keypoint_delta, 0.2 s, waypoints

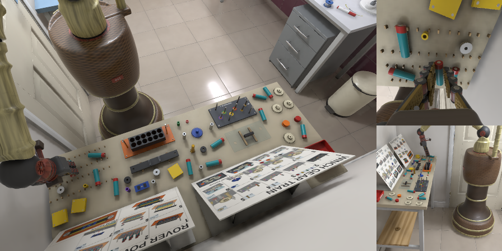R -424 727 200, -16 95 26, -87 -1 -50, 17. Base. Camera 774, 2 88 48, 100 -2 0

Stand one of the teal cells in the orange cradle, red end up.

R494446517500508466529508484
